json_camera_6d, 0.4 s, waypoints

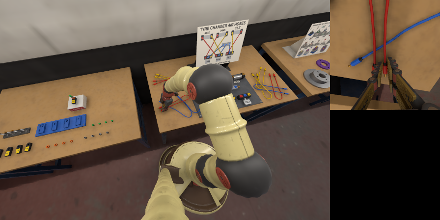R -7 -11 932, -13 48 87, 49 79 -36, 12. Base. Camera 864, 0 -42 -91
{"arm": {"position": [-0.007, -0.011, 0.932], "rotation": [0.860, -0.381, 0.339, 0.493, 0.791, -0.363], "gripper": 0.012}, "base": [0.000, 0.000, 0.000]}

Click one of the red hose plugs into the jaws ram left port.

{"arm": {"position": [-0.007, -0.015, 0.923], "rotation": [0.859, -0.380, 0.344, 0.493, 0.794, -0.356], "gripper": 0.000}, "base": [0.000, 0.000, 0.000]}
